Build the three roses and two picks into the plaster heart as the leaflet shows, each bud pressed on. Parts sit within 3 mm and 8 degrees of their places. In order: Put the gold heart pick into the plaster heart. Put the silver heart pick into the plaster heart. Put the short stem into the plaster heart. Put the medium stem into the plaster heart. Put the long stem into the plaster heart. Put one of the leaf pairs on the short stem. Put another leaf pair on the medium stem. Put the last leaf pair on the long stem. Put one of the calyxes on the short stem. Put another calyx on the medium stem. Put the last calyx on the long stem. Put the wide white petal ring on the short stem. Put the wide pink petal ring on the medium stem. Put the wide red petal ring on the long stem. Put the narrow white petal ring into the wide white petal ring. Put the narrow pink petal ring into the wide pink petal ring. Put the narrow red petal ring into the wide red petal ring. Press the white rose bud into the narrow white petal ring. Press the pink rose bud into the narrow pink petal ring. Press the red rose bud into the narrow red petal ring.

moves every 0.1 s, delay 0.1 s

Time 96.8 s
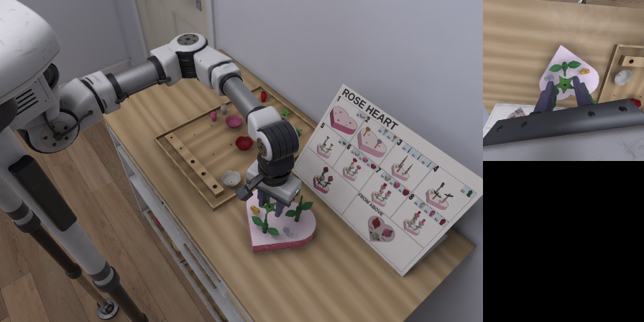C549 R520682361500600500419500558035e471627437

R496502497
R498504498
R499506499
R500506500
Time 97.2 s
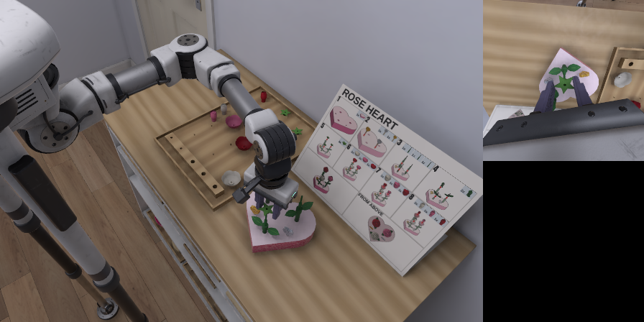C549 R518683360500600500419500558035e471628437

R500506500
R500506500
R500506500
R500506500
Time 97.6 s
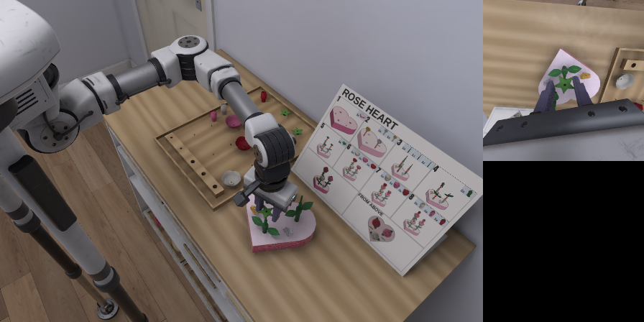C549 R518686360500600500419500558035e471629437

R500506500
R500505500
R500505500
R499506500
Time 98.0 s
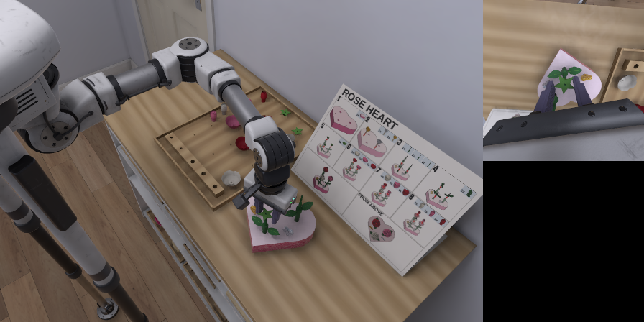C549 R518689360500600500419500558035e471630437

R499506499
R500506500
R500506500
R500506500
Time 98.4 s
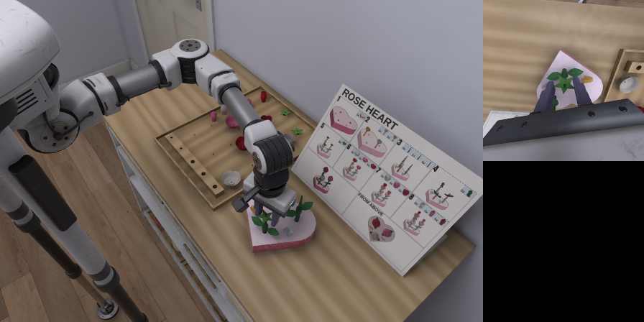C549 R518691360500600500419500558035e471631437

R500505500
R500503500500500500514
R500501500500500500511
hold
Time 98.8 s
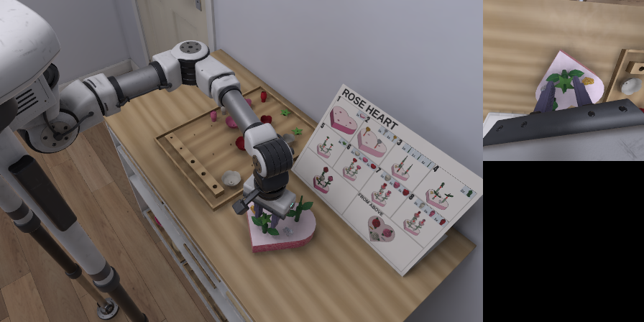C549 R518693360500600500419500558035e471632437

hold
hold
hold
hold
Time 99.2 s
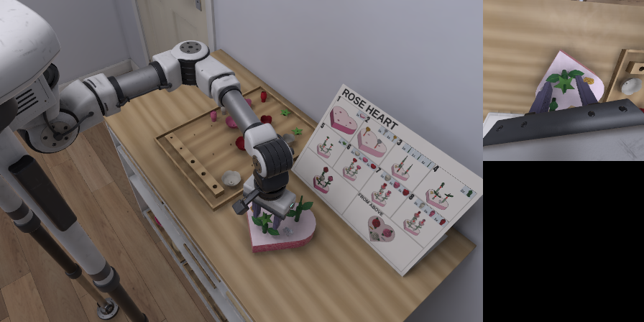C549 R518693360500600500419500558046e471632437

hold
R500490500
R500478501
R500465505e498486503
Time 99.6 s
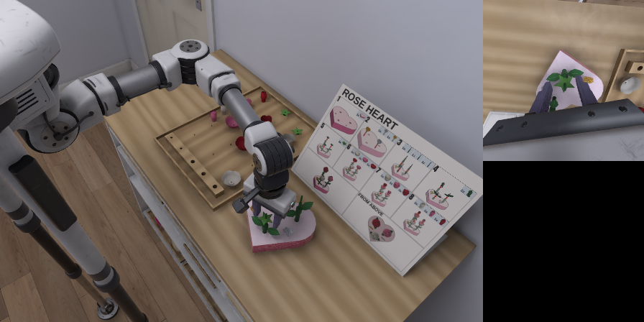C549 R518690360500600500419500558046e471632437

R500458511
R502457523500498501500
R504462535500496501508
R505473545500495500500
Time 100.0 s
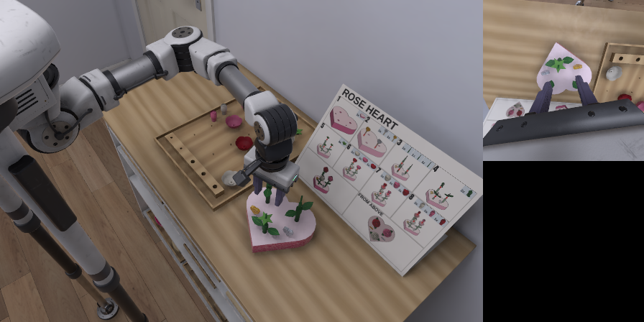C549 R518673367500600500418500557046e469624440

R505484551500494500500
R506493555500494500500
R507499555500494500500
R508505554500494500500
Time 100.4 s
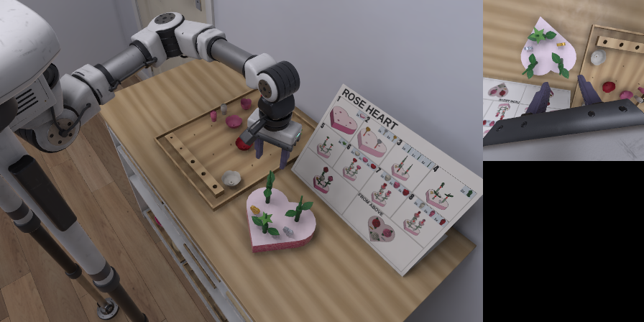C549 R521667388500600500413500550054e458621450

R509510553501494500500
R509515551501494500500e483511513
R510518550500494500500
R511520550500494500500
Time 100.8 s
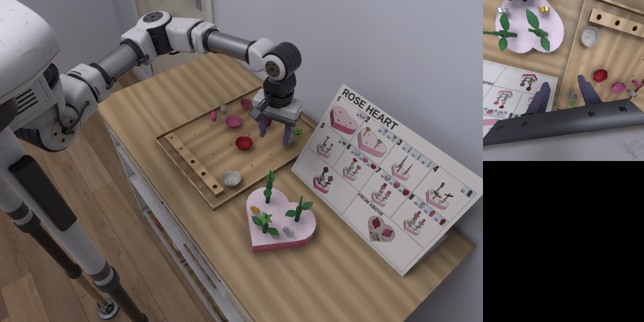C549 R524672411500600500409500542054e449623457

R512521550501494500500
R513524549501494500500
R515526547500494500500
R517527545500494500500
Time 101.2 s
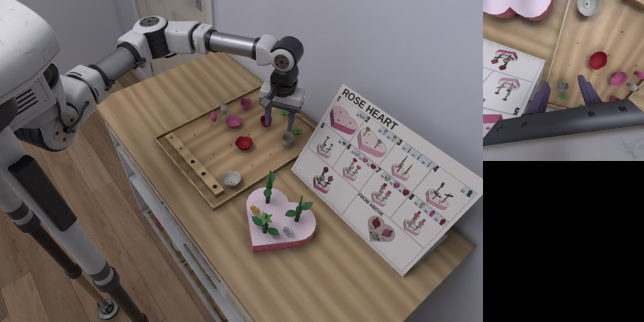C549 R529681432499600500406499534054e444628460

R519528543500494499500
R522528541501495499500
R525527538501495499500
R528526533501495500500
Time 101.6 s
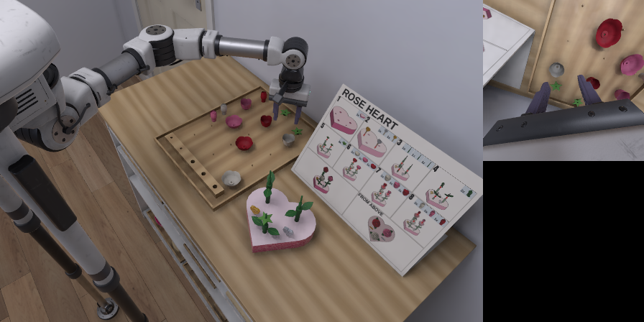C549 R538693450499600500403500526054e447633458

R528524527501496500500
R522522516
R513518506
R506510501
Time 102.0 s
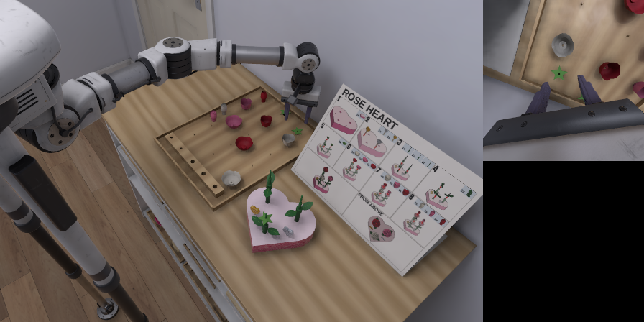C549 R547703460499600500402499522054e458638450

R502504499500500499500
hold
hold
R500499500
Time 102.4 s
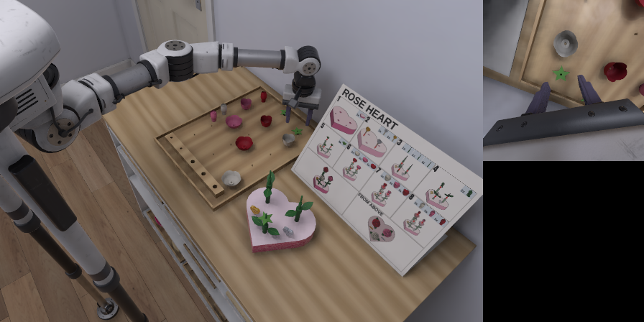C549 R548705460500600500402500522054e459639449

hold
hold
R500499500
hold
hold
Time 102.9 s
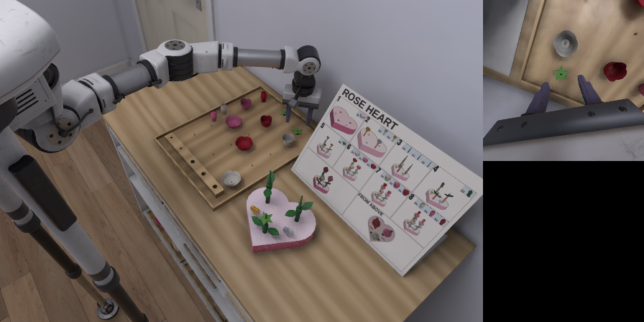C549 R548705460500600500402500521054e459639449

hold
R500506497
R501513495
R501520496
R501523499
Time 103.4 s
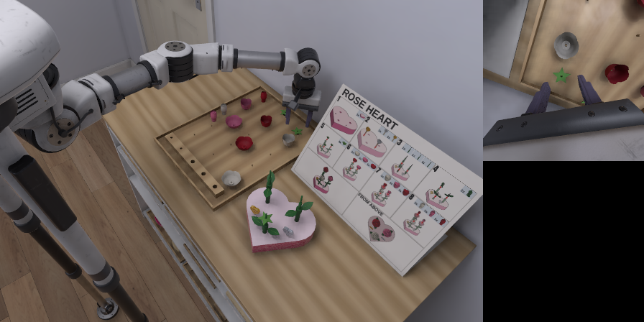C549 R548707459500600500402500522054e459640449

R500520500
R499514500
R499507501
hold
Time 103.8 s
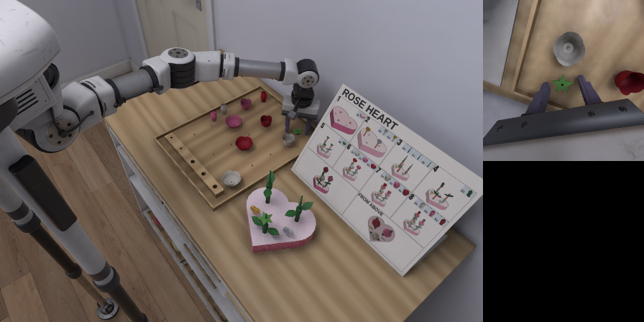C549 R548715458500600500402500522054e460644448

R500500500
R500500500500500500460
R500500500500500500460
R500500500500500500460
R500500500500500500460
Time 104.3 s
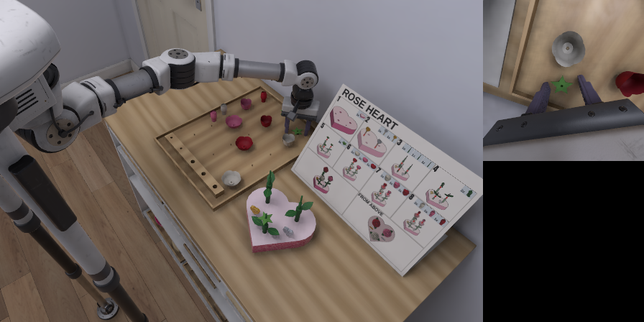C549 R548716459500600500402500522051e460644448

R500500500500500500463
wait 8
R500501500
hold
hold
R500490500
R498478500
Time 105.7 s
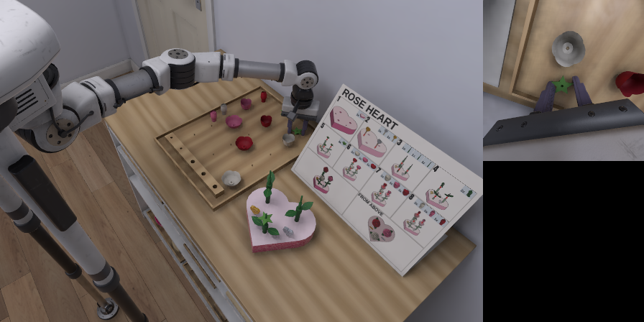C549 R548716459500600500402500521035e460644448

R491464497500499500500
R483456491500498500500e479483519
R476456483500498500500
R472460474499497500500
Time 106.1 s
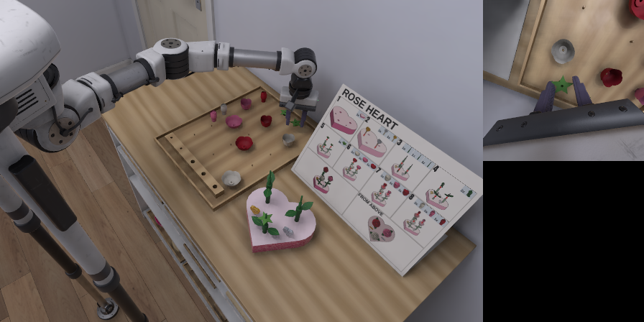C549 R545703457500600501402500520035e454638453

R474465464499497501500
R477470457499497501500
R484473451500497501500
R489475448500497501500
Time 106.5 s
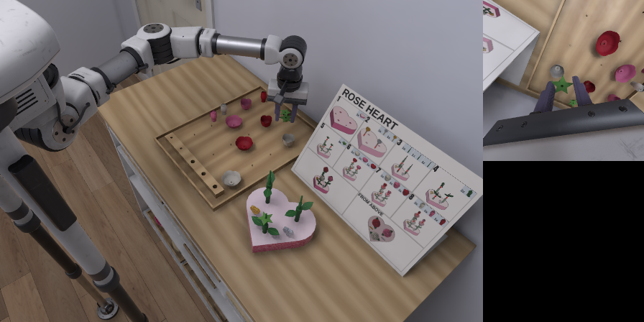C549 R534687443500600501401500516035e445632460

R494477445499496501500
R497480444499496500500
R499482444499497500500
R501483444500497500500
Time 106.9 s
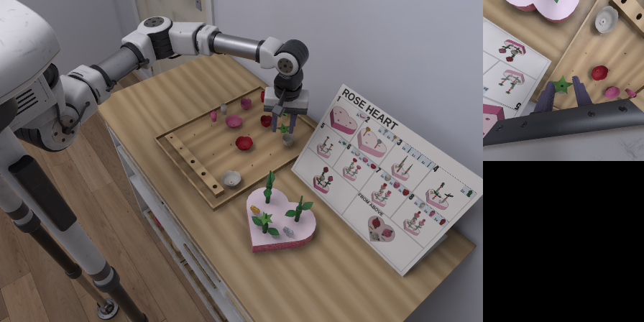C549 R531678421500600501401500511035e449627457

R504485444500497500500
R507486444499497500500e529495476
R509489443499497500500e531497472
R509493443500497500500
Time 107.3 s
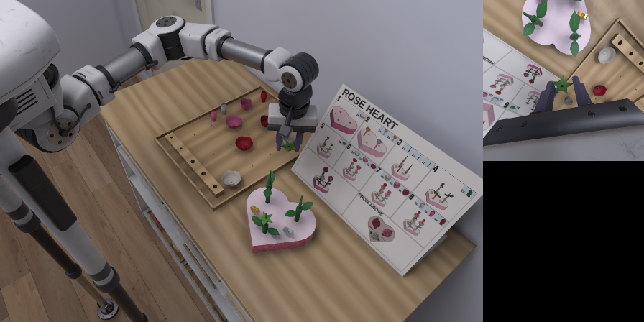C549 R533671397500600500400500506035e460623449

R510501447500497500500
R510510454
R507516470
R503518485
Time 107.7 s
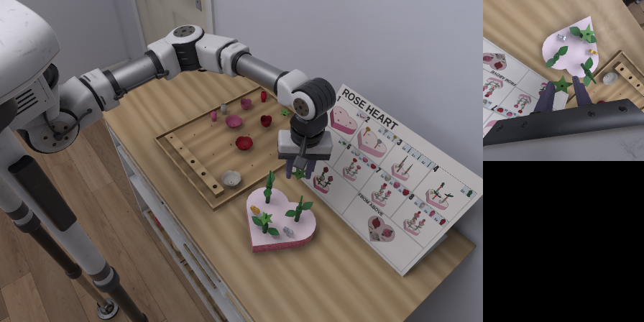C549 R537671374499600500400499502035e472622436

R501511495
R500504499500499500500
hold
hold
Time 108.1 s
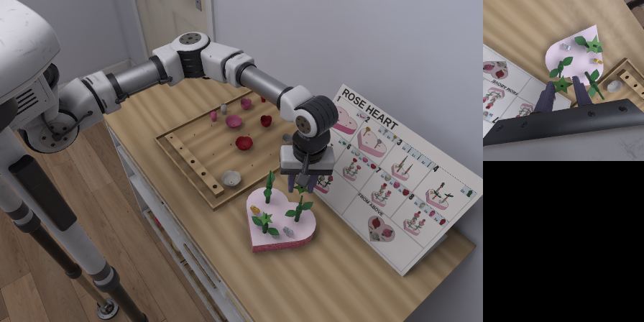C549 R538676370500600500400500502035e474625434

hold
R501500498
R502501496
R502501495
R501502496
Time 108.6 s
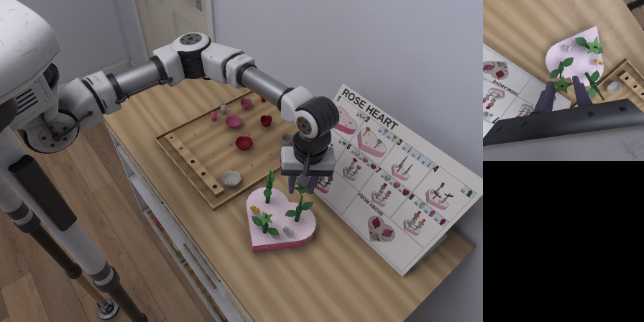C549 R538676370500600500400500502035e474625433

R500504498
R500505499
R500506500
R500506500
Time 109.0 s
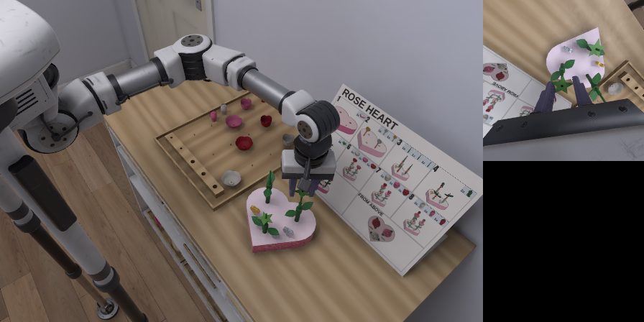C549 R538677369500600500400500502035e475625432

R500506500
R500506500
R500506500
R500506500
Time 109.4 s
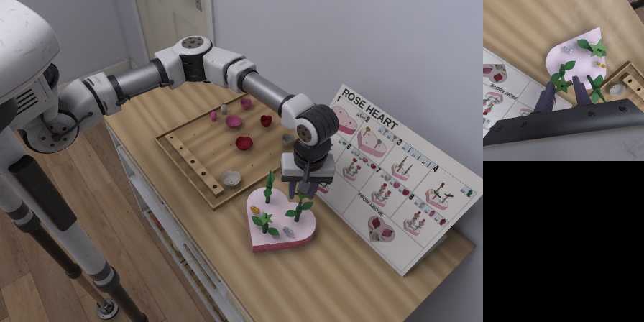C549 R538680369500600500400500502035e475627432

R500506500
R500506500
R500506500
R500506500
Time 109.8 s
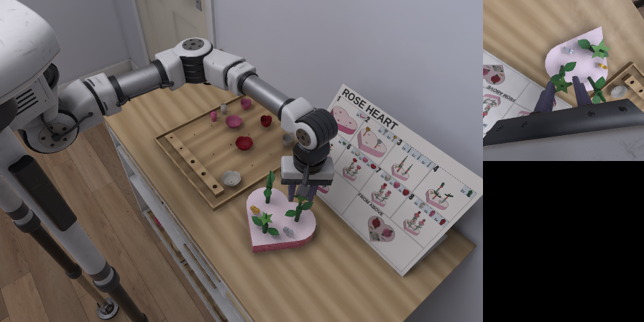C549 R538683369500600500400500502035e475628433

R500506500
R500505501
R500505501
R501505500
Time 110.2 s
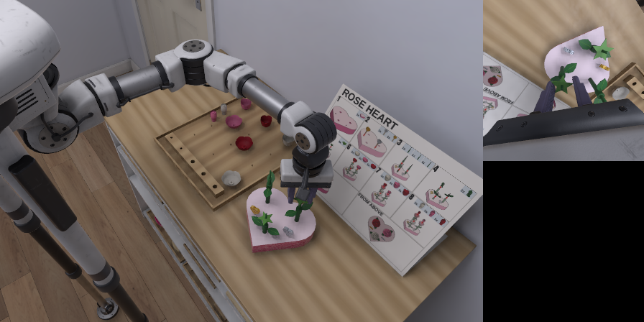C549 R538685369500600500400500502035e475629433

R501504499500500500514
R500502499500500500511
hold
hold
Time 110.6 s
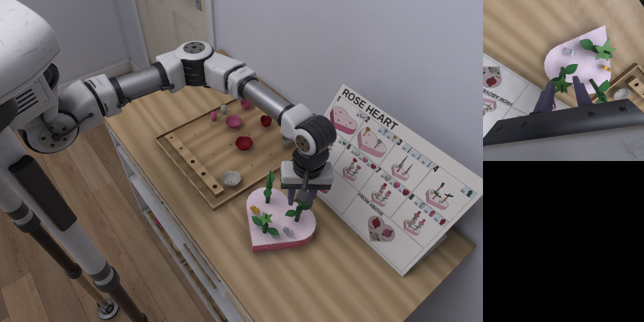C549 R538687369500600500400500502042e475630432

hold
hold
hold
hold
R500489500
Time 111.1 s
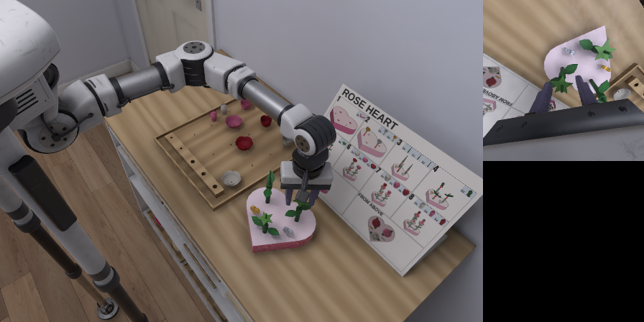C549 R538687369500600500400500502046e475630433

R500479500
R501472503
R501472509500501500500
R501477524500503500500
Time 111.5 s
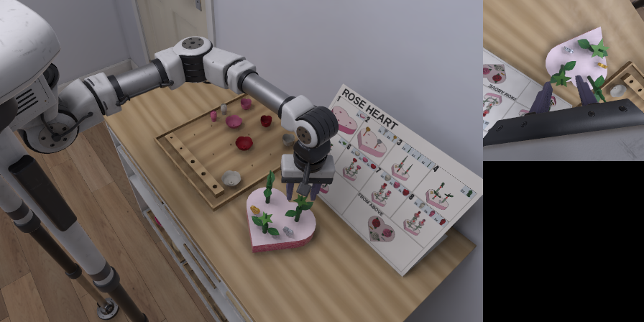C549 R539679369500600500400500502046e475626433

R501484539501505500508
R499492550502507500500
R496498554502509500500e478502526
R495504554502510500500
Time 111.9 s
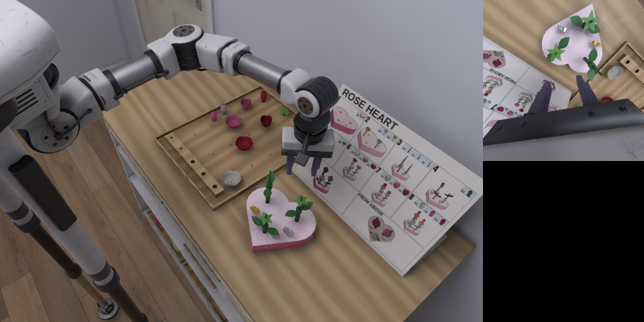C549 R539672384500600502400500509054e469622440

R494509554502510500500
R493513554502510499500
R493516554502510499500
R493519553502510500500
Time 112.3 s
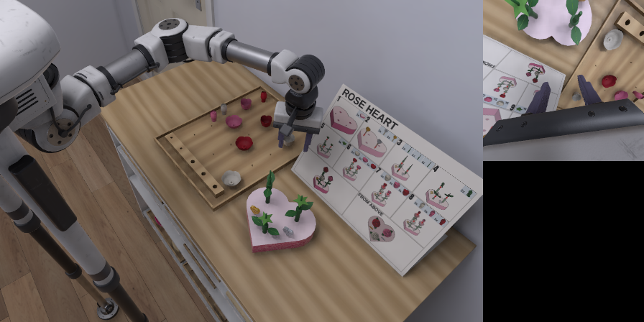C549 R536675407501600504403500523054e458624451

R494520552502511500500
R495521550502511499500
R495522550503510499500
R497522551502510499500
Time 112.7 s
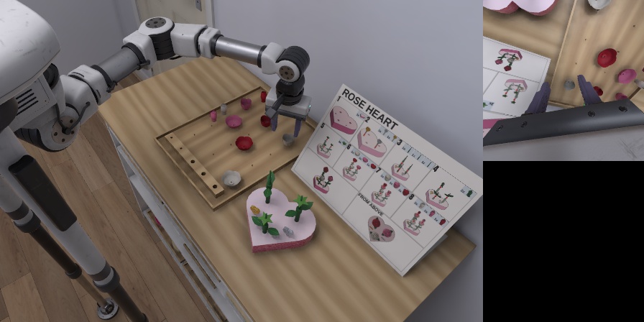C549 R533684429503600506408500539054e448628458

R500521553502510499500
R504520553502510499500
R507519552502510499500
R508518551502510498500
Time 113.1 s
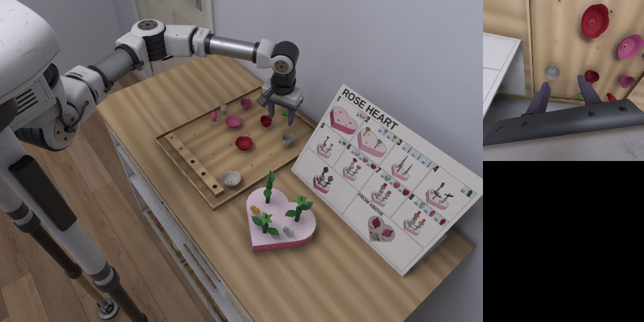C549 R533693451505600508414500552054e441632462

R510518551502510498500
R511517549502508499500
R513515544502506499500
R511513532501504499500
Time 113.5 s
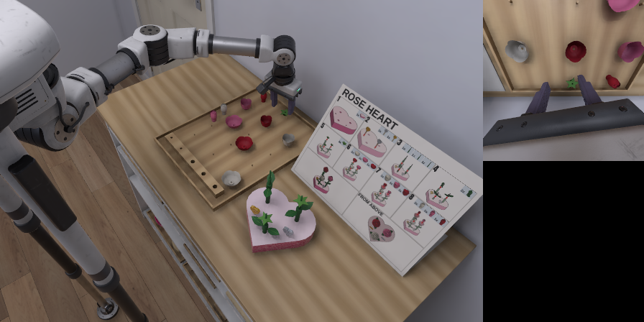C549 R537700473508599510422500563054e442635461

R507511519
R504506508
hold
R501500500
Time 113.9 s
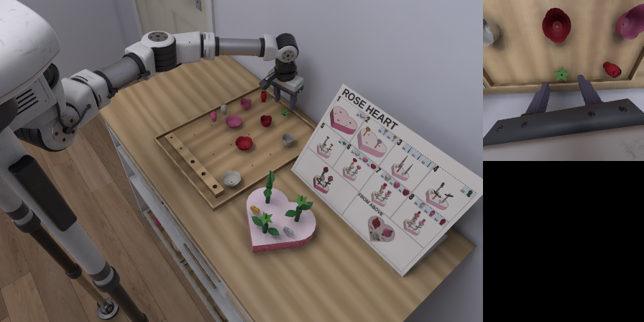C549 R540705483509599510425500566054e447638458

hold
R500501500
R501505500501500500500
R501511501501501499500
R501518501
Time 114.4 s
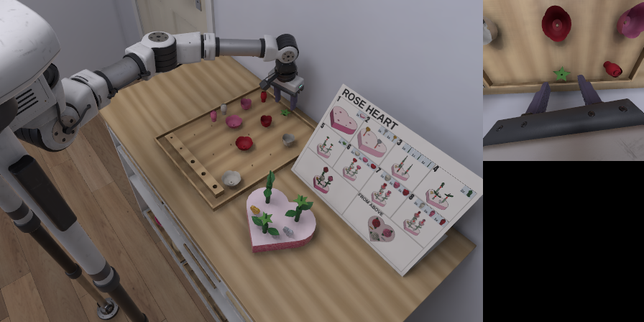C549 R540706483509599511425500566054e447638458

R501521500
R501518499
R501512500
R500506500
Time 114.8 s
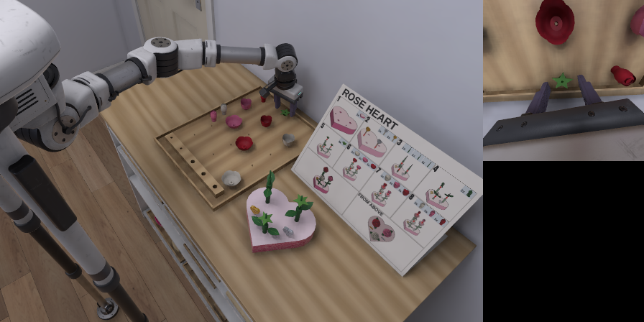C549 R540714483510599511425500567054e448642457

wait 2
R500500500500500500460
R500500500500500500460
R500500500500500500460
hold
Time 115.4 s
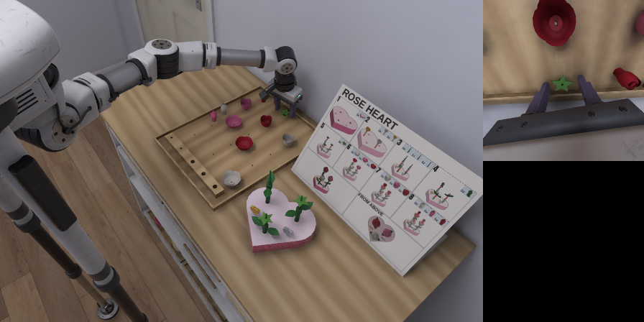C549 R540715483510599511425500567054e448643457

hold
R500500500500500500460
hold
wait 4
R500490499
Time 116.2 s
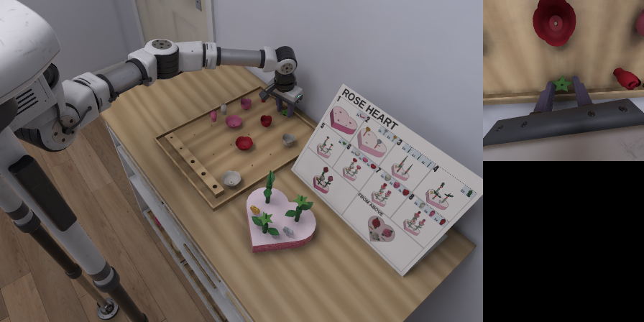C549 R540715483510599511425500567035e448643457

R500479496e497493503
R497469485500502500500
R493467471500504500500
R491468460500506500500
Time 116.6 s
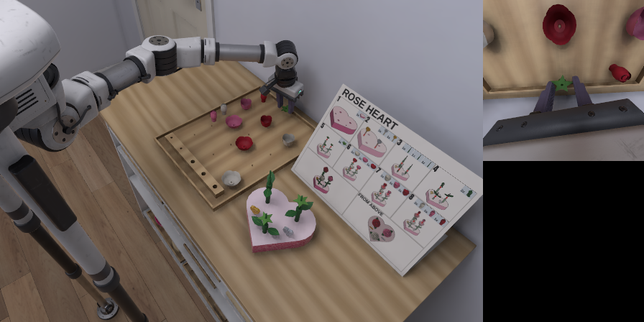C549 R540708480510599511426500567035e446640459

R491472453499508501500
R491475450499510501500
R491477448499510501500
R491479447499509501500
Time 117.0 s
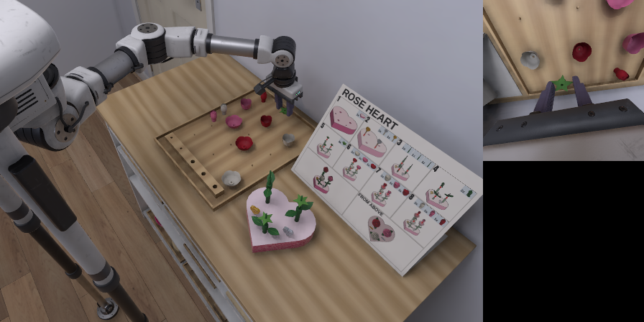C549 R536695462511599510434500575035e440633462

R491480447500509500500
R491481447500510500500e503493499
R491481447499510501500
R491481447499509501500
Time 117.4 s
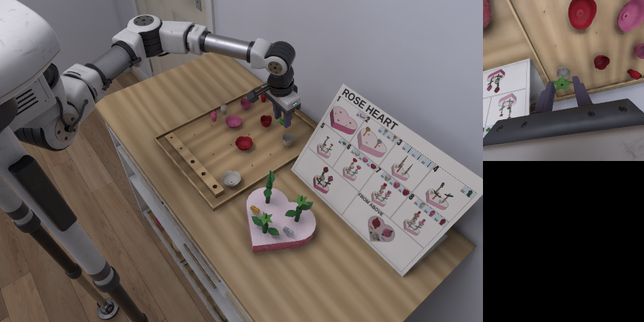C549 R533686439513599509445500584035e440629462

R491482447500509501500
R492482448500510500500
R492481448499510500500
R490481448499510500500
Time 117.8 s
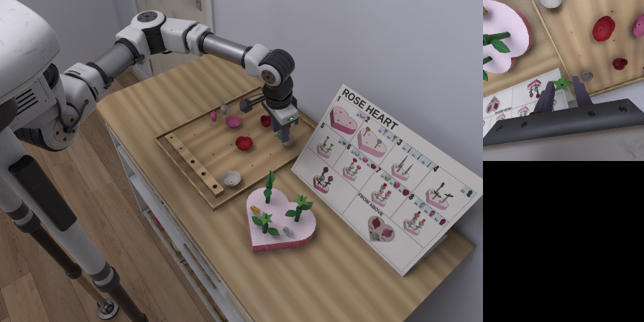C549 R529678417513599507457499590035e444624460

R489482448499509501500e518493488
R489483452500508501500e519493487
R489486456500506500500
R491493467500503500500
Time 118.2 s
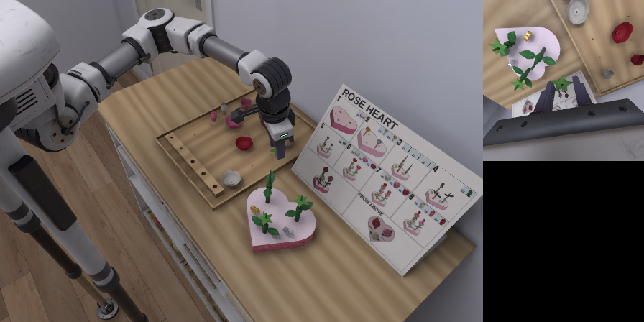C549 R525670395513599504470500595035e452620455

R494499479
R497502490
R499501497499501500500
hold
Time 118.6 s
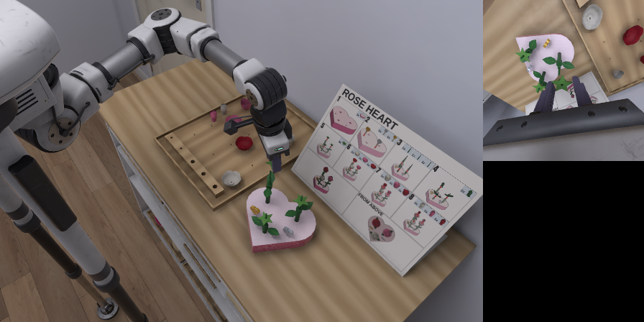C549 R522669385513599504472500596035e456619451

R500500501500500500500
R500500500
R498500499
R496501497
